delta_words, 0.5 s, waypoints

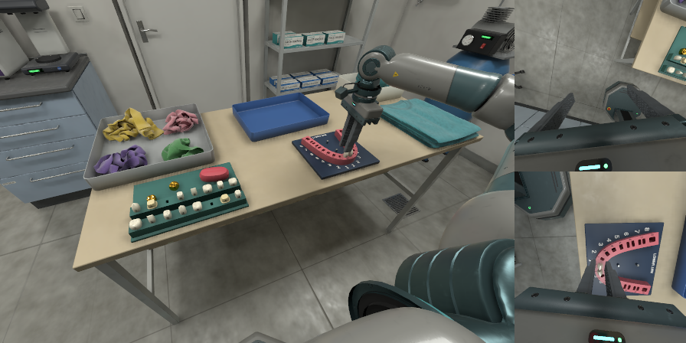R 301 424 567, 0 100 1, -19 -1 98, 22. L -553 254 66, 0 100 0, 68 0 73, 128. Base. Head -28 44. Camera 518, 0 69 72, 100 0 0

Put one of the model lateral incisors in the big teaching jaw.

R left 187 up 16 near 84 ccw 3 open 3 L left 1 tipaway 0 B500500500 E500500
